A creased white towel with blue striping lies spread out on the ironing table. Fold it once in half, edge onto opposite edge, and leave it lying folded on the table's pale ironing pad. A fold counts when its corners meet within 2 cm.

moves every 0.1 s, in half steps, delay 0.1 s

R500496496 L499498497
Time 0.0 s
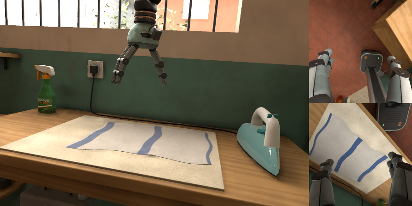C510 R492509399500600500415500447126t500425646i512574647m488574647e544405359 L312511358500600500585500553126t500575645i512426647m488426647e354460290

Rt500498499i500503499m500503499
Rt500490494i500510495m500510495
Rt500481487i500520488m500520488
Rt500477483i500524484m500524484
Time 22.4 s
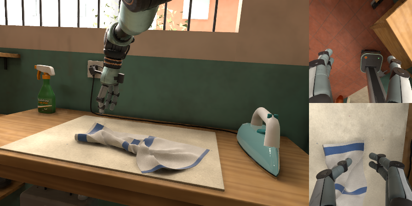C510 R459538435485598513523491597040t500471646i512528647m488528647e494459355 L312511358500600500585500553126t500575645i512426647m488426647e354460291

R511492472500516496500t500499500i500501500m500501500
R524488445503532490500t500497500i500503500m500503500
R532488429503540488500
R534488425504544487500t500497500i500503500m500503500
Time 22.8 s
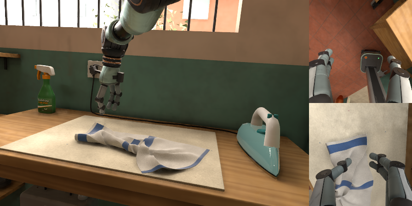C510 R464536426494599516541488591044t500469646i512530647m488530647e501461346 L312511358500600500585500553126t500575645i512426647m488426647e354460290

R535492424504548487500t500497500i500503500m500503500
R538496418503550486500t500497500i500503500m500504500
R538498416503552484500t500497500i500503500
R540502413503554484500t500497500i500503500m500503500
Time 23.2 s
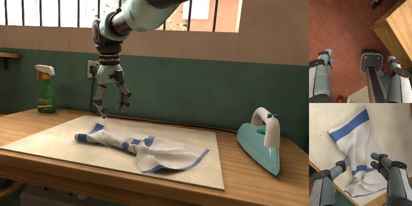C510 R472535409511598518569479569051t500466646i512533647m488533647e507463332 L312511358500600500585500553126t500575645i512426647m488426647e354460291

R539506415503550484500t500497500i500503500m500503500
R539510415503550484500t500497500i500504500m500503500
R537514420503548486500t500497500m500503500
R535516424503546486500
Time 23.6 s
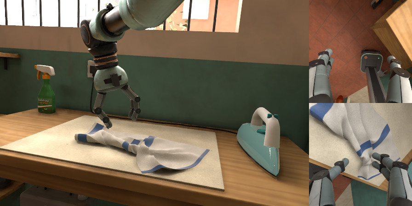C510 R481538391528595513587469539057t500462646i512537647m488536647e508463319 L312511358500600500585500553126t500575645i512426647m488426647e354460291

R533520432503540488500
R528524442503530490500
R524528451502524492500
R518524462501520494500
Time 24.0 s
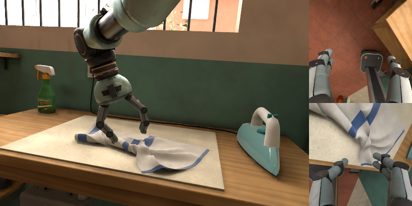C510 R488543378538592507591461515059t500461646i512537647m488537647e507463311 L312511358500600500585500553126t500575645i512426647m488426647e354460291

R509512478
R504502491
R501498498500500500500
hold
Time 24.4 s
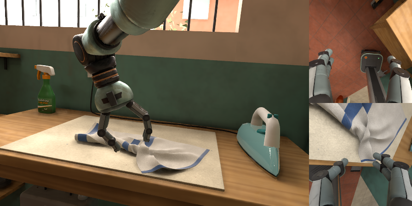C510 R489545375540592505591460511059t500461646i512537647m488537647e507463310 L312511358500600500585500553126t500575645i512426647m488426647e354460291

R502500501
R507506512
R514514527
R518518531501500498500
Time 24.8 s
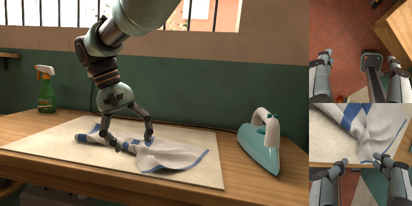C510 R491546378540592505591460511059t500461646i512537647m488537647e507463313 L312511358500600500585500553126t500575645i512426647m488426647e354460291

R521520530
R525522526
R527522518
R525520512
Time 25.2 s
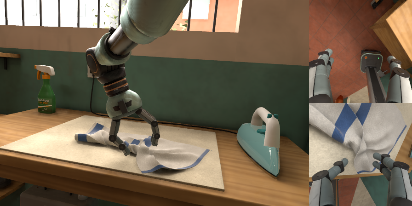C510 R496552384541591505591459511059t500461646i512537647m488537647e507463319 L312511358500600500585500553126t500575645i512426647m488426647e354460291

R522514509
R521508503
R521504497
R525504490
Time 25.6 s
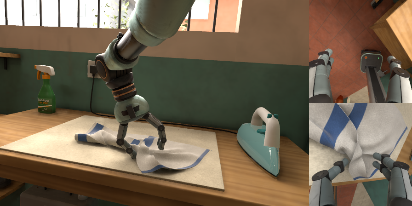C510 R500553385540592505591460511059t500462645i512537647m488537647e510462321 L312511358500600500585500553126t500575645i512426647m488426647e354460291

R525504485t500499500
R522502482t500498500
R520500481
R517498479
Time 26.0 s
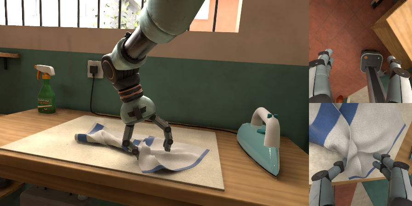C510 R504553383540592505591460511059t500461645i512537647m488537647e514460319 L312511358500600500585500553126t500575645i512426647m488426647e354460291

R514498480
R512496479
R511494478
R510494480
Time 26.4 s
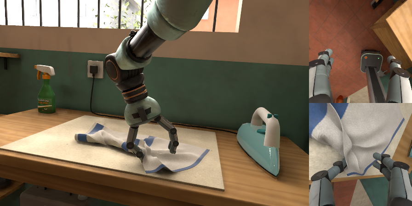C510 R507553379540591505591459511060t500460645i512537647m488537647e517459316 L312511358500600500585500553126t500575645i512426647m488426647e354460291

R511494481
R510494480t500501500
R510496480
R506496487
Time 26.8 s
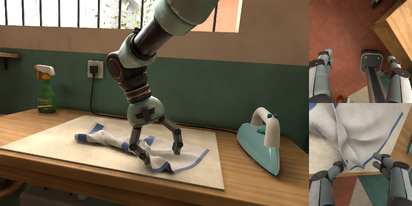C510 R509552375540591505591459511060t500461645i512537647m488537647e519457314 L312511358500600500585500553126t500575645i512426647m488426647e354460291

hold
hold
hold
hold
